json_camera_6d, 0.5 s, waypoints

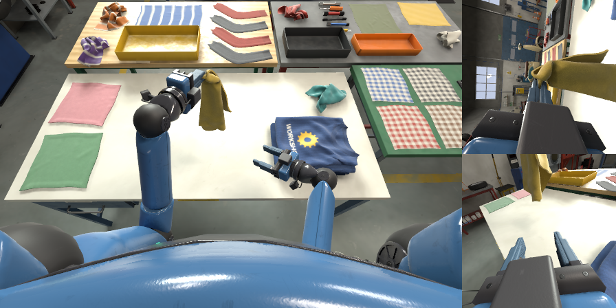R 112 6 765, -78 -33 53, 57 -73 39, 60. L -92 -223 601, 36 -68 64, -9 66 75, 4. Base. Head 0 62. Camera 1666, 0 -47 -88
{"right": {"position": [0.112, 0.006, 0.765], "rotation": [-0.256, -0.602, -0.756, 0.569, -0.726, 0.386], "gripper": 0.060}, "left": {"position": [-0.092, -0.223, 0.601], "rotation": [0.929, 0.325, -0.178, -0.086, 0.657, 0.749], "gripper": 0.004}, "base": [0.000, 0.000, 0.000], "head": [0.000, 1.078]}

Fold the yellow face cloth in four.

{"right": {"position": [0.112, 0.007, 0.765], "rotation": [-0.254, -0.609, -0.751, 0.574, -0.720, 0.390], "gripper": 0.060}, "left": {"position": [-0.092, -0.223, 0.601], "rotation": [0.930, 0.323, -0.176, -0.086, 0.657, 0.749], "gripper": 0.000}, "base": [0.000, 0.000, 0.001], "head": [0.000, 1.078]}
